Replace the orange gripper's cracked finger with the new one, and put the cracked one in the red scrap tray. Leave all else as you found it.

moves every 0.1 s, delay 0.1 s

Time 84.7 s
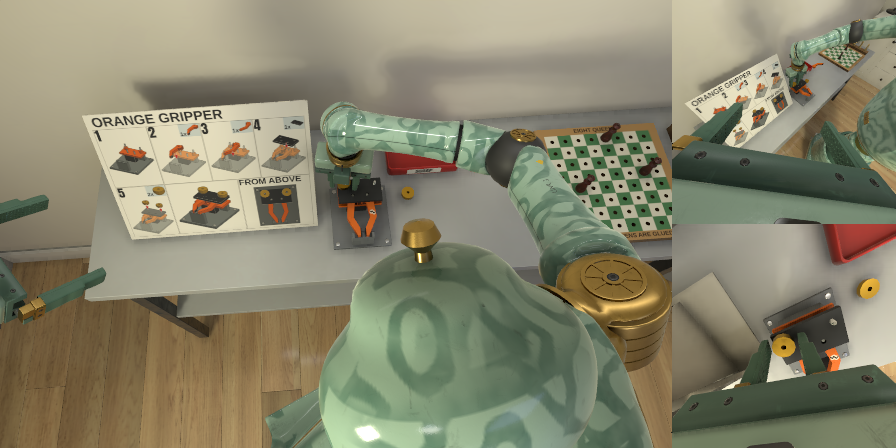C568 R503729369500600500593500464038e571664346 L417632301555557561567513427110e390640207

R500500499500559500500
R501499500500558500500
R500500500500558500500
R500500500500558500500
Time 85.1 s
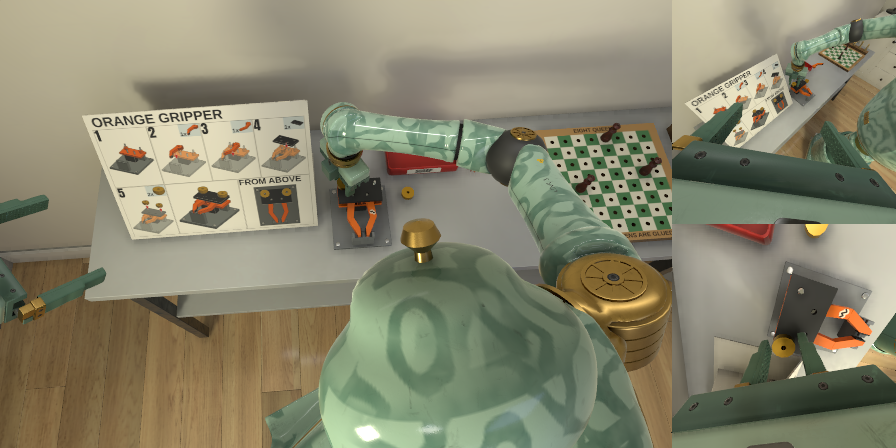C568 R503729369500600500536500407038e571663347 L417632301555557561567513427110e390640207

R500500499500558500500
R501499499499558500500
R501499500499558500500
R500499500500559500500
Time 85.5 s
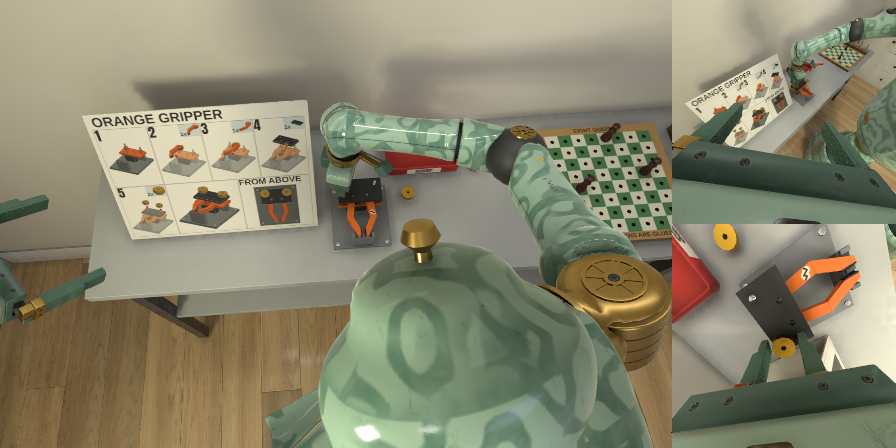C568 R503730369500600500455500411038e571663347 L417632301555557561567513427110e390640207

R500500500500558500500
R500500499500558500500
R501500500500558500500
R500499499500557500500
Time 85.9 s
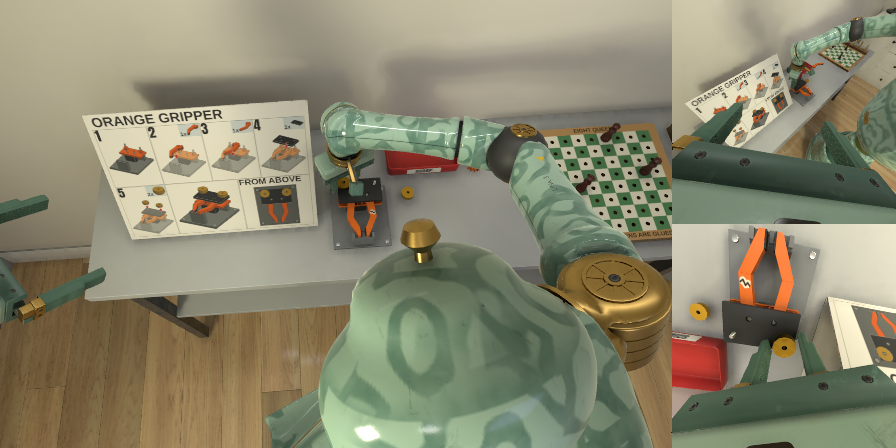C568 R503730369500600500407500464038e571662347 L417632301555557561567513427110e390640207

R500499500500555500500
R500500499500548500480
R500500499500530500500
hold
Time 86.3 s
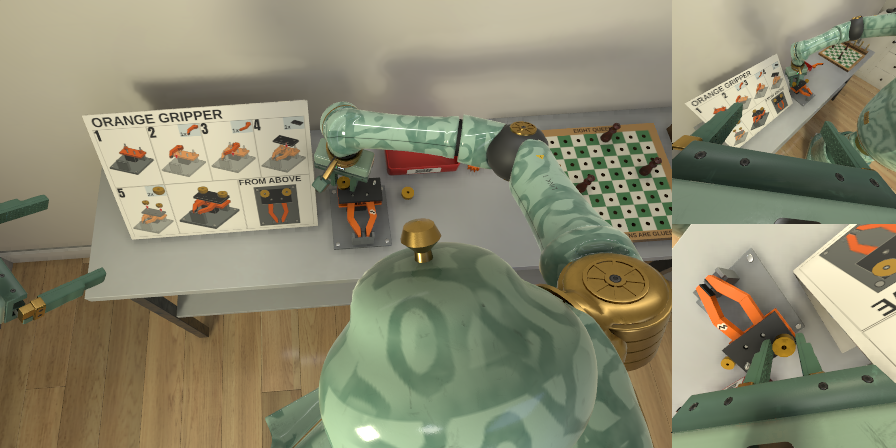C568 R502730369500600500411500545029e570661348 L417632301555557561567513427110e390640207

hold
R501500499500496500500
R501500499500480500500
R501500499500462500500
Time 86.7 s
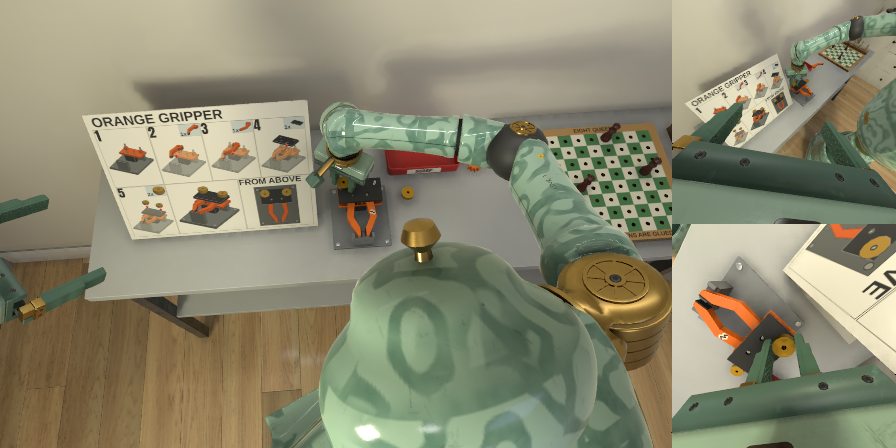C568 R502730369500600500411500545029e570661348 L417632301555557561567513427110e390640207

R501500499500449500500
R500500499500443500500
R501500499500441500500
R501499499500441500500
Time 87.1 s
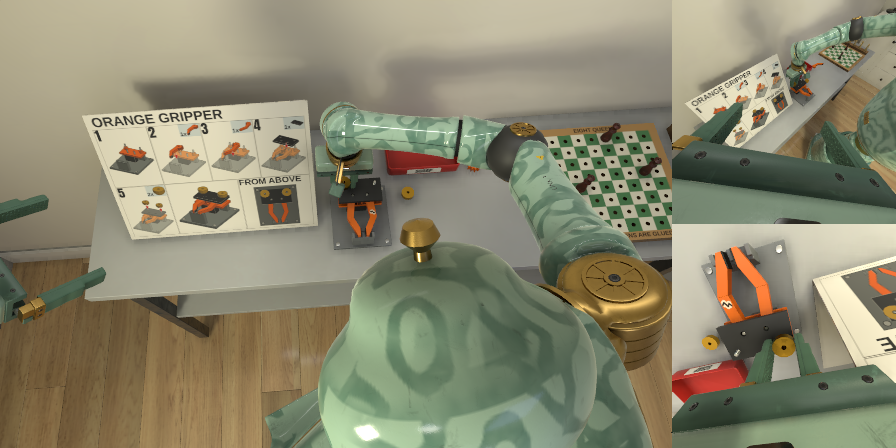C568 R502730369500600500403500474029e570662347 L417632301555557561567513427110e390640207

R501499499500441500500
R501499499500441500500
R501499499500441500500
R501499499500441500500
